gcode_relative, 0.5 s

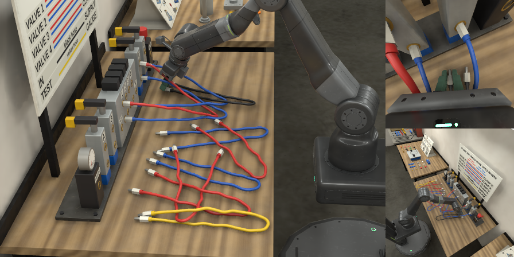R 684 -231 22, 44 -15 -88, -33 -94 -1, 13. Base. Camera 302 1563 1025, 13 -83 -54, -99 -13 -5

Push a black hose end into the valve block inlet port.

G91 G1 X0.0 Y0.0 Z-0.5 A-0.1 B0.2 C0.0 S26.9
